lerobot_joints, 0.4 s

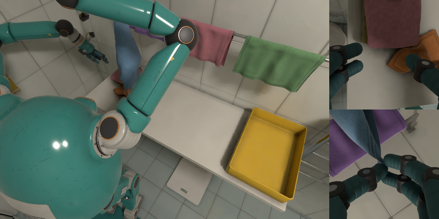R joints 128 56 -46 117 73 -112 26, 425 -87 1384, 89 1 -46, 26 81 53, 0, tips 0 -5 142, 12 8 145, -12 3 144. L joints 101 69 -77 110 -85 61 -39, 507 115 1033, 29 -34 -90, -29 -92 25, 50, tips 0 34 146, 12 -33 147, -12 -33 146. Torso joints 469. Base. Camera -200 -446 1667, 58 18 -79, 26 -96 -2
{"right_j1.pos": 127.5, "right_j2.pos": 56.4, "right_j3.pos": -46.0, "right_j4.pos": 117.3, "right_j5.pos": 72.9, "right_j6.pos": -112.4, "right_j7.pos": 25.9, "right_grip.pos": 0, "right_thumb_x.pos": 0.0, "right_thumb_y.pos": -4.5, "right_thumb_z.pos": 142.5, "right_index_x.pos": 11.5, "right_index_y.pos": 7.6, "right_index_z.pos": 145.2, "right_middle_x.pos": -11.5, "right_middle_y.pos": 3.4, "right_middle_z.pos": 143.8, "left_j1.pos": 101.3, "left_j2.pos": 68.7, "left_j3.pos": -77.4, "left_j4.pos": 110.2, "left_j5.pos": -85.0, "left_j6.pos": 61.3, "left_j7.pos": -39.2, "left_grip.pos": 40, "left_thumb_x.pos": 0.0, "left_thumb_y.pos": 34.3, "left_thumb_z.pos": 145.5, "left_index_x.pos": 11.5, "left_index_y.pos": -33.2, "left_index_z.pos": 146.8, "left_middle_x.pos": -11.5, "left_middle_y.pos": -33.3, "left_middle_z.pos": 146.4, "t1.pos": 469.1, "forward.pos": 0.0, "left.pos": 0.0, "turn_left.pos": 0.0}

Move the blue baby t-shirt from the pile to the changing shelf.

{"right_j1.pos": 127.5, "right_j2.pos": 56.6, "right_j3.pos": -45.8, "right_j4.pos": 117.5, "right_j5.pos": 73.0, "right_j6.pos": -112.5, "right_j7.pos": 25.9, "right_grip.pos": 0, "right_thumb_x.pos": 0.0, "right_thumb_y.pos": 3.5, "right_thumb_z.pos": 138.3, "right_index_x.pos": 11.5, "right_index_y.pos": -2.3, "right_index_z.pos": 141.0, "right_middle_x.pos": -11.5, "right_middle_y.pos": -1.6, "right_middle_z.pos": 141.5, "left_j1.pos": 101.4, "left_j2.pos": 68.6, "left_j3.pos": -77.5, "left_j4.pos": 110.4, "left_j5.pos": -85.2, "left_j6.pos": 61.3, "left_j7.pos": -38.9, "left_grip.pos": 40, "left_thumb_x.pos": 0.0, "left_thumb_y.pos": 34.5, "left_thumb_z.pos": 145.4, "left_index_x.pos": 11.5, "left_index_y.pos": -33.6, "left_index_z.pos": 146.7, "left_middle_x.pos": -11.5, "left_middle_y.pos": -32.9, "left_middle_z.pos": 146.4, "t1.pos": 469.1, "forward.pos": -15.4, "left.pos": -29.8, "turn_left.pos": -2.8}
